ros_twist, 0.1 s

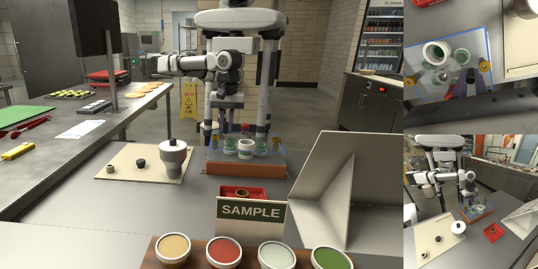R 664 112 138, 0 0 -100, 28 -96 0, 17. Base. Camera 1449 338 418, -87 -35 -36, -38 93 1

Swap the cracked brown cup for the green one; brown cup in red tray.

twist: {linear: {x: -0.006, y: 0.003, z: -0.012}, angular: {x: 0.00, y: 0.00, z: 0.00}}
gripper: {position: 0.009}
cmd_vel: {linear: {x: 0.000, y: 0.000}, angular: {z: 0.00}}
